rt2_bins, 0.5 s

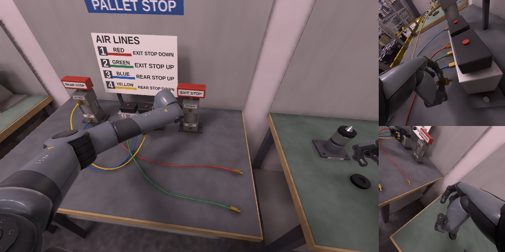R 432 -346 269, 0 0 -100, 90 44 0, 15, tips 17 24 108, 26 68 109, 6 44 75, -13 40 67. L 629 345 43, 13 2 -99, 42 -91 3, 3, tips 17 -31 107, 25 -58 108, 6 -45 63, -14 -43 56. Base. Head 14 44. Camera 130 20 617, 70 17 -69, 24 -97 0

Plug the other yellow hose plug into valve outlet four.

0 128 128 128 128 128 128 215 128 128 128 128 128 128 128 128 128 128 128 128 133 130 127 129 127 134 255 128 128 128 128 128 128 128 128 128 128 128 128 128 128 128 128 128
